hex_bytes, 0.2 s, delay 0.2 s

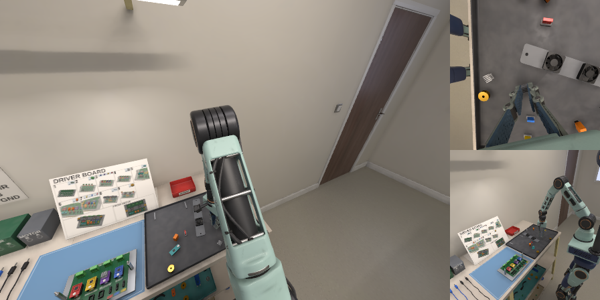R -49 709 471, 0 100 0, -74 0 68, 15. Base. Camera 741, 0 51 86, 100 0 0

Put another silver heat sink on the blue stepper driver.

8FB84E6848077EB838FFF800800800
